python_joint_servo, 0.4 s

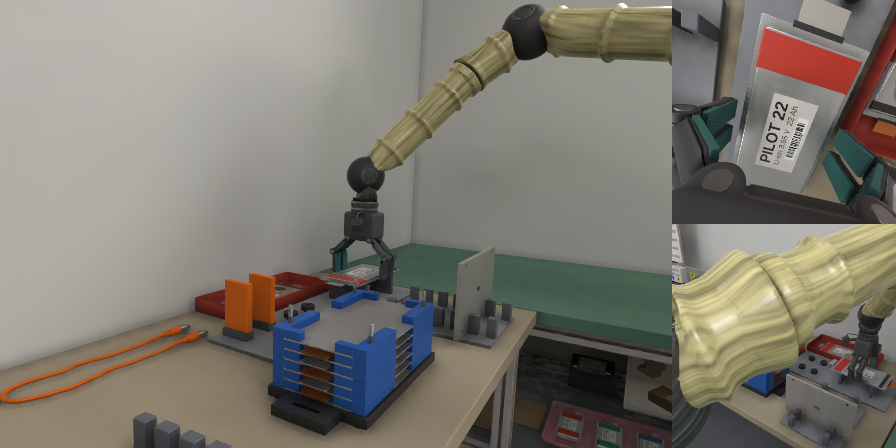R joints 111 37 26 83 -59 -45 -49, 814 -409 880, 0 0 -100, 95 -30 0, 112. Torso joints 774. Base. Camera 596 612 1130, 27 -96 -13, -96 -27 3
arm.servo_j([1.929, 0.643, 0.456, 1.457, -1.026, -0.780, -0.856])
arm.gripper.move(0.112)
torso.move(0.774)
base.move(0.000, 0.000, 0.000)

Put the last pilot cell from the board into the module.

arm.servo_j([1.929, 0.644, 0.457, 1.455, -1.025, -0.782, -0.858])
arm.gripper.move(0.094)
